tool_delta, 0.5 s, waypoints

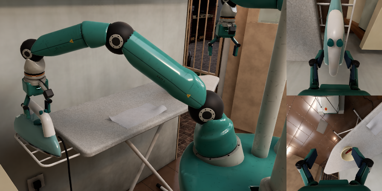R 349 246 1084, 0 100 0, -100 0 2, 96. L -373 404 821, -12 98 13, -73 0 -68, 60. Camera 1386, 1 38 93, 100 -2 0

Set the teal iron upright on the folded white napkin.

R500500500 L500500510500500500500
